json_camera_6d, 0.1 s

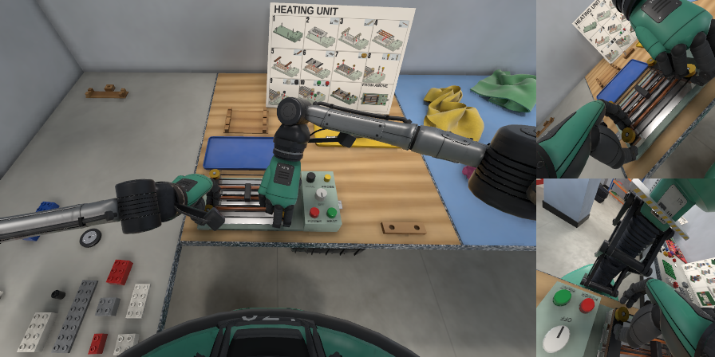R 38 73 554, -1 57 82, -25 80 -55, 37, tips 15 21 124, 24 72 125, 7 73 125, -10 40 66, -22 39 60. L -137 72 556, 1 58 82, -26 79 -56, 37, tips 15 -21 125, 24 -73 126, 6 -73 125, -10 -40 66, -21 -39 60. Base. Head 0 52. Camera 1363, 0 -57 -82
{"right": {"position": [0.038, 0.073, 0.554], "rotation": [0.968, 0.211, -0.136, -0.251, 0.796, -0.551], "gripper": 0.037, "thumb": [0.015, 0.021, 0.124], "index": [0.024, 0.072, 0.125], "middle": [0.007, 0.073, 0.125], "ring": [-0.010, 0.040, 0.066], "little": [-0.022, 0.039, 0.060]}, "left": {"position": [-0.137, 0.072, 0.556], "rotation": [0.966, 0.209, -0.156, -0.260, 0.788, -0.558], "gripper": 0.037, "thumb": [0.015, -0.021, 0.125], "index": [0.024, -0.073, 0.126], "middle": [0.006, -0.073, 0.125], "ring": [-0.010, -0.040, 0.066], "little": [-0.021, -0.039, 0.060]}, "base": [0.000, 0.000, 0.000], "head": [-0.001, 0.909]}

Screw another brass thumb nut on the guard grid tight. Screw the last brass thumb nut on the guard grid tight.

{"right": {"position": [0.039, 0.073, 0.555], "rotation": [0.975, -0.184, 0.128, 0.224, 0.801, -0.555], "gripper": 0.037, "thumb": [0.015, 0.020, 0.124], "index": [0.024, 0.072, 0.125], "middle": [0.007, 0.073, 0.125], "ring": [-0.010, 0.040, 0.066], "little": [-0.021, 0.039, 0.059]}, "left": {"position": [-0.137, 0.070, 0.556], "rotation": [0.974, -0.185, 0.127, 0.225, 0.800, -0.556], "gripper": 0.037, "thumb": [0.015, -0.020, 0.125], "index": [0.024, -0.073, 0.126], "middle": [0.006, -0.073, 0.125], "ring": [-0.010, -0.040, 0.066], "little": [-0.021, -0.039, 0.059]}, "base": [0.000, 0.000, 0.000], "head": [-0.001, 0.908]}
